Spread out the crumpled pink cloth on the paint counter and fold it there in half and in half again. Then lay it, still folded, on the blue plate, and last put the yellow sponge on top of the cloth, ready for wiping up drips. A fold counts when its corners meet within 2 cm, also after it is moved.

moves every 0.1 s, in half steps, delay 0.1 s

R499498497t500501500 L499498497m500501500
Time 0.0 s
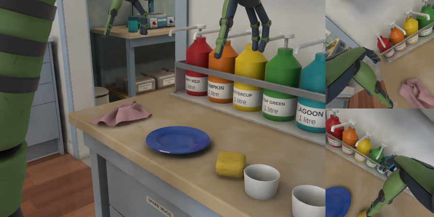C520 R541533443500600500576500565118t515472641i523610644m506610644e472469345 L471533521500600500424500435118t515527641i523390644m506390644e366472461

R495502501500496500500t500506502i500494500m500494500 L494506491t500495502i500506500m500506500
R487506506500490500500t500511502i500488500m500488500 L486520480t500489502i500512500m500512500
R473516514500480500500t500511504i500488500m500488500 L477534469t500489501i500512500m500512500
R460524523500470500500t500512501i500488500m500488500 L470544461500498500500t500492503i500512500m500512500
R449530530500462500500t500509499i500488500m500488500 L468550457t500489500i500512500m500512500
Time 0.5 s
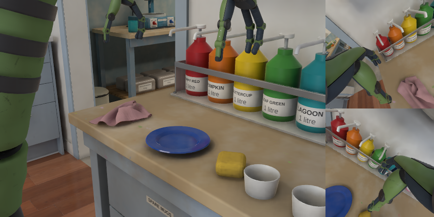C520 R539534445500600500572500570099t515484645i523598644m506598644e473469344 L469536518500600500424500435099t515516643i523402644m506402644e364472460

R443534536500456500500t500505498i500488500m500488500 L467552454500498500500t500486501i500512500m500512500
R438538537502454501500t500505500i500488500m500488500 L468552452500498500500i500512500m500512500
R437540539502452501500t500506501i500488500m500488500 L466552451t500497500i500512500m500512500
R437540539502452501500i500488500m500488500 L466554451500498500500t500497497i500512500m500512500
R437540539500452500500t500507499i500488500m500488500 L465554453t500496498i500512500m500512500
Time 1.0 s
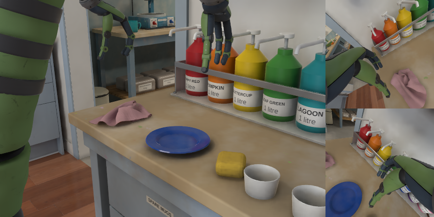C520 R528542452500600500548500588069t515494645i523577644m506578644e475470345 L463547510500600500425500434067t515505645i523423644m506422644e358471456

R435538540500452500500t500507501i500489500m500488500 L467554454500498500500t500495500i500512500m500512500
R435538540502452501500t500510502i500495500m500495500 L467556454500498500500t500490502i500505500m500505500
R435540540502450501500t500512502i500497500m500496500 L472554454500498500500t500488502i500505500m500505500
R437540539502450501500t500511501 L472554457500496500500t500488501
R438540540502450501500t500511500 L476552462499496502500t500489501
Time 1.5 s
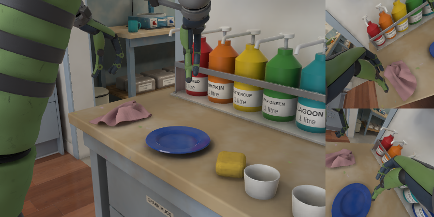C520 R515550461500600500516500599042t515508646i523565644m506565644e479472349 L457558501500600500426500433041t515492646i523436644m506436644e353470452

R441542539500452500500t500503500i500496499m500498499 L478550463499494502500t500501500i500502500
R444544541500454500500t500514502i499489497m500495498 L483550466496494502500t500491501i499507498m500504499
R447544540500456500500t499501500i500499500m500501500 L482550468496492502500t500498500i500500499m500501500
R451546542502458501500t499500499i500504501 L486550470496492502500t500497499i500498500m500499500
R453548542502460501500m500503501 L486550470498492503500t500498500i500499501m500499500
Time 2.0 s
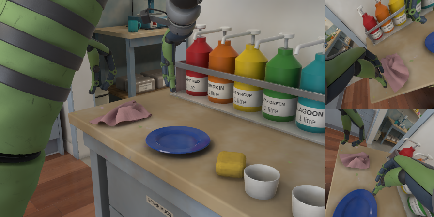C520 R504559469500600499483501599027t515519647i523560643m506563643e485476356 L453569494499600499429498430028t515483647i523440643m506439643e352470451

R455550543502462501500 L487550471498494503500t500487501i499508498m500504498
R457552544502464501500 L487550471498494503500t500498500i500499500m500499500
R460552546500464500500 L486548473496494502500m500498501
R460554546500464500500 L488544474496494502500
R463554545500466500500 L491532480
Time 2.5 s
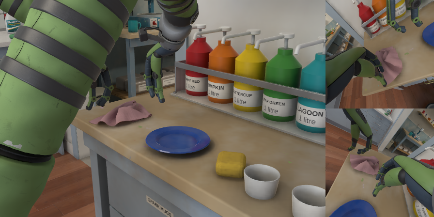C520 R495569478500600500458500591031t515518647i523564644m506564644e491483367 L450579489497600497432495427026t515479647i523439643m506438644e354470453

R463552545502466501500 L494518487499496502500
R469546540502470501500
R474536531502476501500 L498502496
R480524521500482500500
R489512510
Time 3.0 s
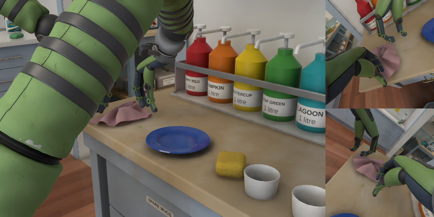C520 R489579486500600500440500580031t515518647i523564644m506564644e496492378 L449582487496600496434494425027t515480647i523438643m506437644e356470454

hold
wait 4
L499496497
R498496496
hold
hold
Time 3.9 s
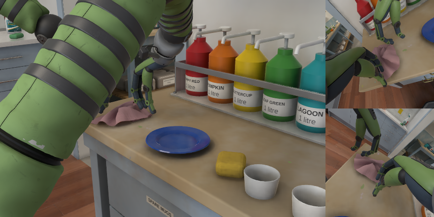C520 R488580487500600500438500578031t515518647i523564644m506564644e496493381 L449582487496600496434494425027t515480647i523438643m506437644e356470454

L499498497
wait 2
Rt500501500
R497502501t500505500i500498499m500499499 L499502497
R493504503t500501500i500499500m500498500 L498506499
R490506505t500505501i500497500m500498500 L498510499
R490506505t500499500i500500501 L498512499
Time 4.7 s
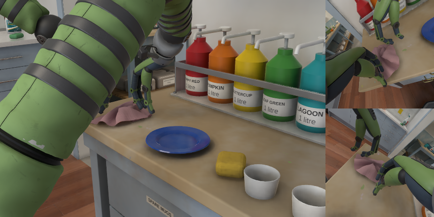C520 R488580488500600500438500578027t515521647i523563643m506563643e496493381 L449583487496600496434494425027t515480647i523438643m506437644e356470454

R490506505 L499512497
R490506505 L499512497
R489506507498500499500 L499512497
R489506507 L498512499
R490506505 L498512499
